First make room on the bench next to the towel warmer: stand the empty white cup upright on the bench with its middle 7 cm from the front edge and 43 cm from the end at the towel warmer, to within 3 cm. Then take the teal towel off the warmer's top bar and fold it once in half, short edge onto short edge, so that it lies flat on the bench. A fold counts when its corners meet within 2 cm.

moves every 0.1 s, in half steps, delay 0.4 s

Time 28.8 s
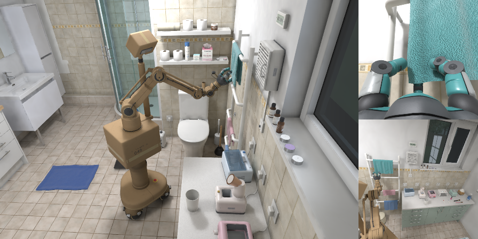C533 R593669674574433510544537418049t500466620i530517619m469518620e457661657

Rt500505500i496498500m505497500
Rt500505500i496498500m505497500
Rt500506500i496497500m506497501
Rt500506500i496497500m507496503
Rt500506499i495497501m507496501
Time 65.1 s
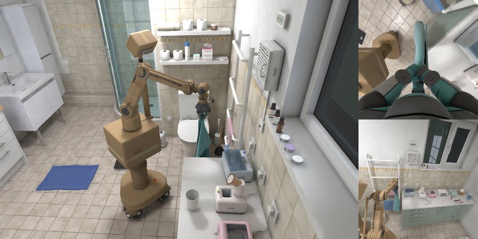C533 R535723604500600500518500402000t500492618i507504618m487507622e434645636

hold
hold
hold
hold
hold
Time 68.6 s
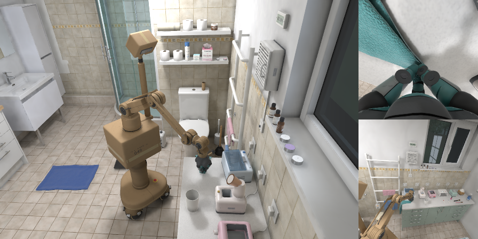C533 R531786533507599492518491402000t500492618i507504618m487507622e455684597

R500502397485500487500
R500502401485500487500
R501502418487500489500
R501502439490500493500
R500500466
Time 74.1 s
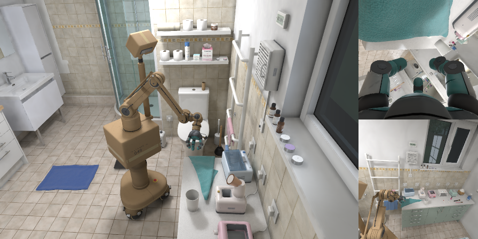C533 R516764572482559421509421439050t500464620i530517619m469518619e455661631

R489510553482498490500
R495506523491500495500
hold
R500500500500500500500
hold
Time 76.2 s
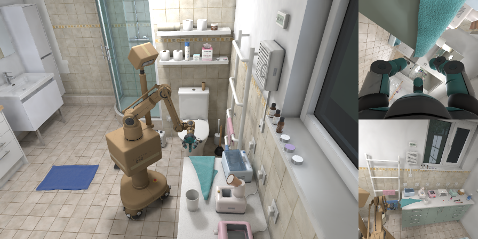C533 R510792601493531405498405469050t500464620i530518619m469518619e466694651

hold
hold
hold
R500500481
R500500462
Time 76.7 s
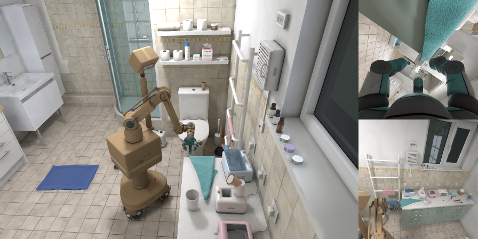C533 R511797601493531405498405469050t500464620i530518619m469518619e465699651

R499500451
R498498453
R498498453
R498496455
R498494466
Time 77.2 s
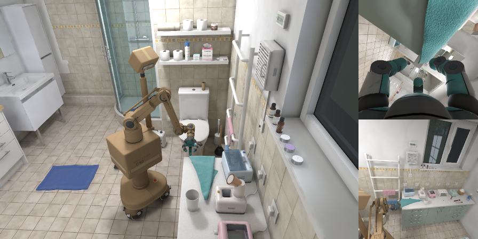C533 R511797596493531405498405469050t500464620i530518619m469518619e465699649

R499490479
R499488485
R498486487
R499490491
hold
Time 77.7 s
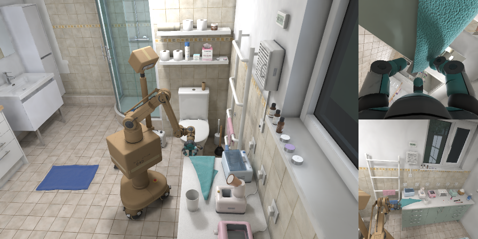C533 R510796585493531405498405469050t500464620i530518619m469518619e464699642

hold
hold
hold
Rt500503500i498499500m502499500
Rt500505500i496498500m504498500
Rt500505500
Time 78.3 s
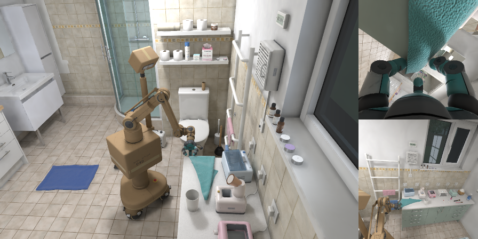C533 R510794583493531405498405469050t500464620i530518619m469518619e463697641

Rt500505500i496498500m504498500
Rt500505500i496498500m504498500
Rt500505500i496498500m504498500
Rt500505500i496498500m504498500
Rt500505500i496498500m504498500
Rt500505500i496498500m504498500
Rt500505500i496498500m504497500
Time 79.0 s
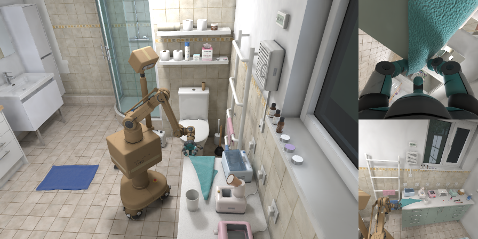C533 R510794583493531405498405469039t500471620i526515619m474515619e463697641

Rt500505500i496497500m505497500
Rt500506500i494497503m506497503
Rt500506500i494497503m506497503
Rt500506500i493496500m507496500
Rt500506500
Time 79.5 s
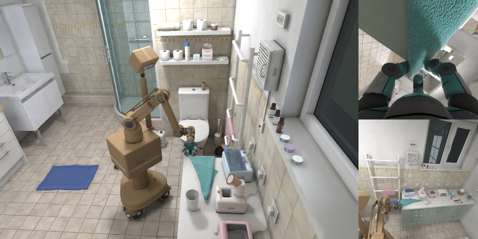C533 R510794583493531405498405469025t500479620i521512620m479512620e463697641

Rt500506499i494497498
Rt500506498m503498498
Rt500505497
hold
Rt500501500i501501501
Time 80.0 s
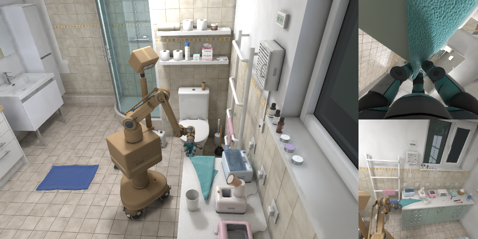C533 R510794583493531405498405469011t500486621i516509623m485508623e463697641

hold
Rt500504498i496498498m503498498
Rt500512492i484491489m514492490
Rt500518485i475486478m523486479
Rt500520483i473485474m525485475
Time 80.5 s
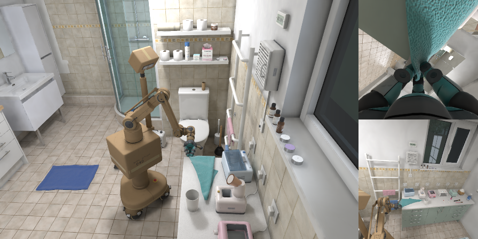C533 R510794583493531405498405469007t500489620i514508622m486508622e463697641

Rt500519484m524486477
Ri475485475
hold
hold
hold
hold
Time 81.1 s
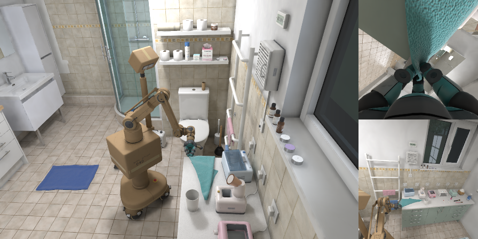C533 R510794583493531405498405469002t500491619i512507621m490506620e463697641

Rt500521483i474485474m524486476
hold
R499484496506500500500
R499454489515500499500i473485473m524486475
R502426480525500500500t500521482
R509412473531496502500
R519408466532492506500
R533408456532488510500
R542410448531484514500
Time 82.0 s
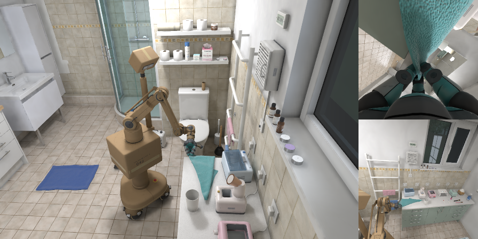C533 R510790582493535407497406465002t500491619i512507621m490506620e458692641

R547408446531482514500
R547410446531482514500
R549410446533482515500
R545410445533480515500
R542410442533480515500
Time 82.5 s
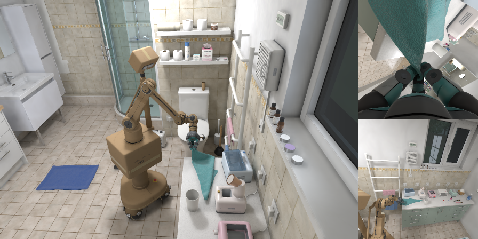C533 R516767573495560420506420440002t500491619i512507621m490506620e437676638

R524412438533478515500
R498416434536476514500
R465422432535474509500
R440434432534474507500
R426446436530476503500
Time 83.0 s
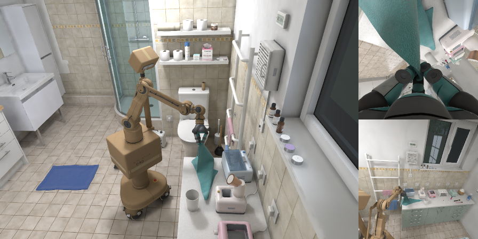C533 R527745559497580441526443422002t500491619i512507621m490506620e433675633

R418450440530476503500
R416450441528476505500
R416452441528476505500
R413460443528476505500
R409472443528474505500
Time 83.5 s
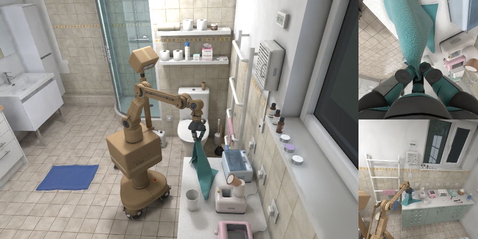C533 R518726543500594467547471417002t500491619i512507621m490506620e429676624

R405494450522470505500
R403520462516466503500
R405544474510466503500
R411562482503468503500
R419572484501468503500
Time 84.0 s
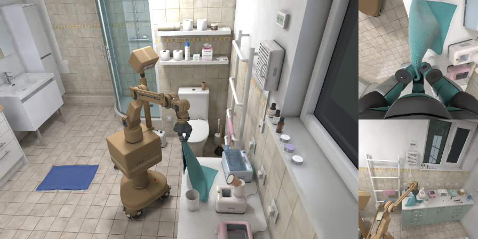C533 R496716529501600492565493425002t500491619i512507621m490506620e424678614

R426576482500468500500
R453574464500472500500
R494568441499478502500
R534558427499486502500
R559544422
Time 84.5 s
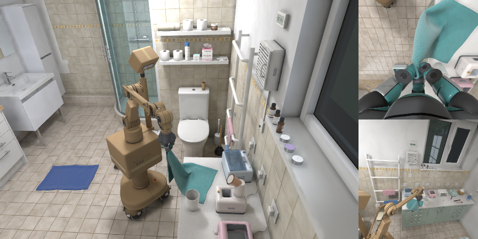C533 R473727522500600500584500446002t500490619i512507621m490506620e415674615

R562528432500498500500
R555520446
R536512467
hold
R503498499
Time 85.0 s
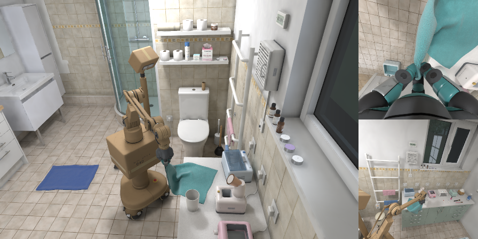C533 R473744507500600500592500461002t500490619i512507621m490506620e419682602

hold
hold
hold
hold
hold
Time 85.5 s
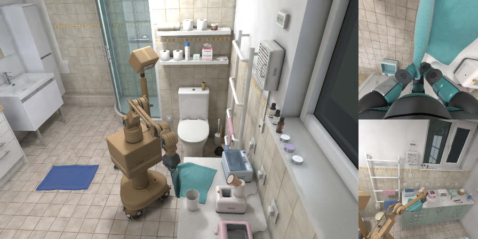C533 R480747499500600500592500462002t500490619i512507621m490506620e425691594

hold
hold
hold
R526504510
R556510520
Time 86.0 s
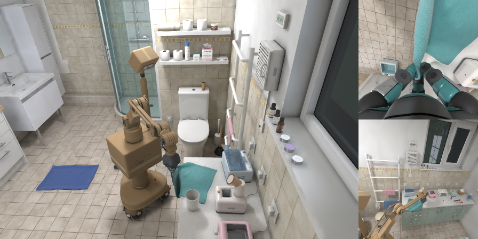C533 R480747499500600500592500462002t500490619i512507621m490506620e425691594

R581514530
R586516534
R585522538
R583528542
R578536544
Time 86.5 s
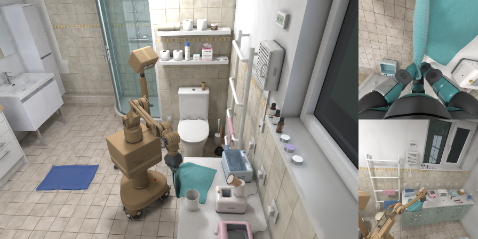C533 R486748501500600500592500462002t500490619i512507621m490506620e428692594

R571544548
R564550550
R559556553
R556558554
R554558553
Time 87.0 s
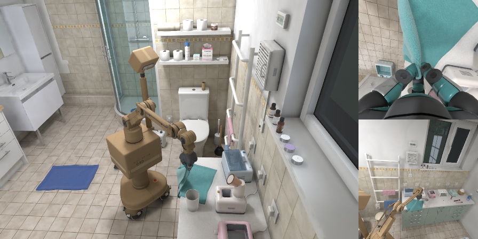C533 R507754511500600500592500462002t500490619i512507621m490506620e438698595

R550560552
R548560547
R538560538
R527556528
R517550518
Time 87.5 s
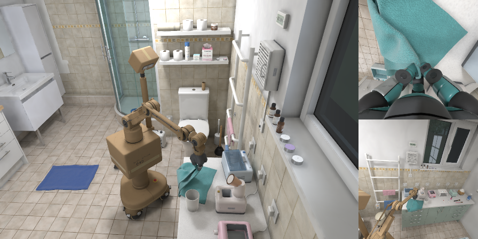C533 R523769524500600500592500462002t500490619i512507621m490506620e445700599

R515542513
R508526507
hold
hold
hold
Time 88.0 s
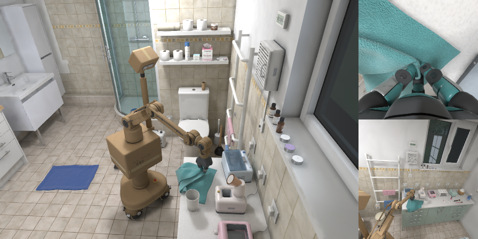C533 R532784532500600500592500462002t500490619i512507621m490506620e451705601

hold
hold
hold
hold
hold
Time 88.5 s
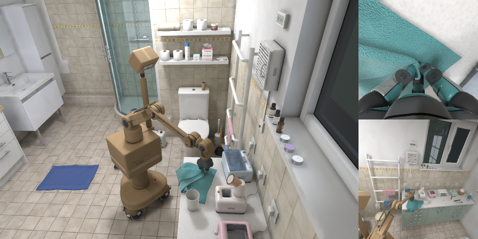C533 R533787533500600500592500462002t500490619i512507621m490506620e452706600

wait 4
R499504502
R499508502
R499510502
R498510499
R500512500
R500498500
hold
hold
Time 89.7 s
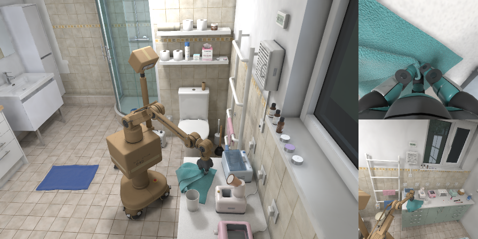C533 R533788533500600500592500462002t500491619i512507621m490506620e452707600

hold
hold
hold
R500504506501498503500
R503506516
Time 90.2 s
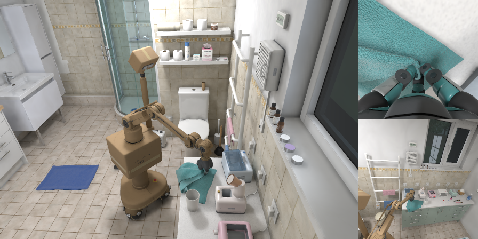C533 R533789533500600500592500462002t500491619i512507621m490506620e452707600

R505504529500494500500
R506504540500492500500
R506504546500490500500
R507504549500490500500
R506502548502490501500
R506502546502490501500
R506504546500490500500
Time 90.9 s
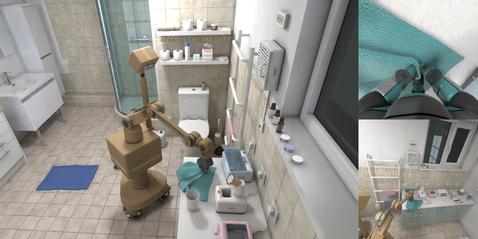C533 R533789538499600500594501465002t500491619i512507621m490506620e453705603

R506504546501490498500
R506502546502490501500
R506504540502492501500
R504504527500494500500
hold
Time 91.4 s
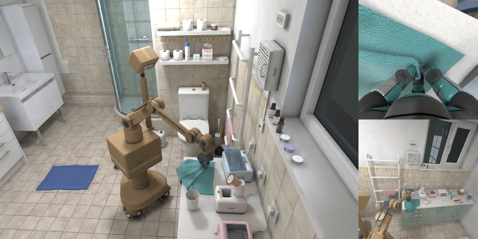C533 R535789550499600500596501473002t500491619i512507621m490506620e452700608

hold
hold
hold
R498478493
R496452486
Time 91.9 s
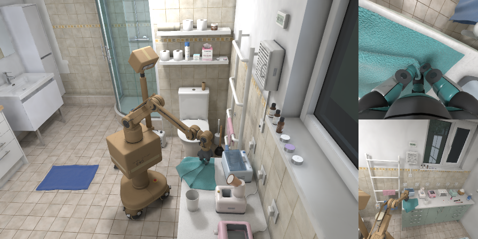C533 R536789558499600500598500479002t500491619i512507621m490506620e452697612

R492432474501500498500
R488424465
R482420457501498498500
R477422453500498500500
R472426451500498500500
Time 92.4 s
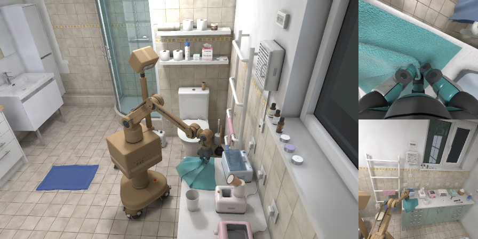C533 R536783556499600500598501479002t500491619i512507621m490506620e451696612

R467432447500498500500
R459436445
R455440444
R453442445
R453444445500498500500
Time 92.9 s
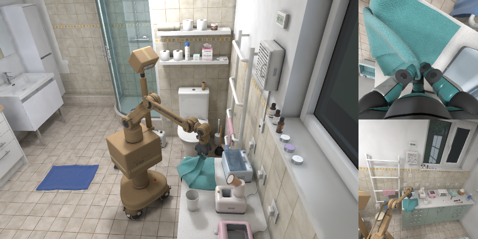C533 R530763544500600501598500480002t500491619i512507621m490506620e446692610

R445448449
R436456452
R424466461498498499500
R418476467
R412484472
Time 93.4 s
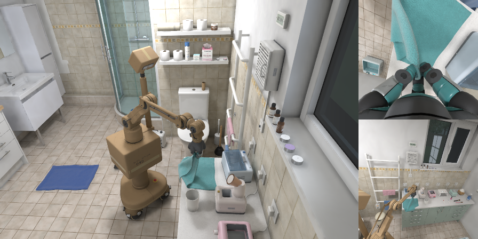C533 R518748530500600501598500481002t500491619i512507621m490506620e440691605

R411486476
R411488477499498502500
R412488478
R425490480
R442492485
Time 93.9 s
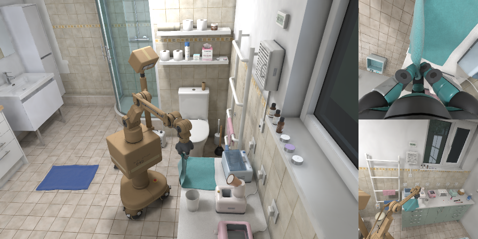C533 R498741521501600501598499482002t500491619i512507621m490506620e430685605

R469496492
hold
R500500500
hold
hold
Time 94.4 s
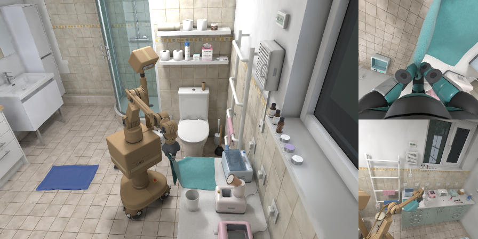C533 R479739516500600500599500483002t500491619i512507621m490506620e421679608

hold
hold
hold
hold
R500498500
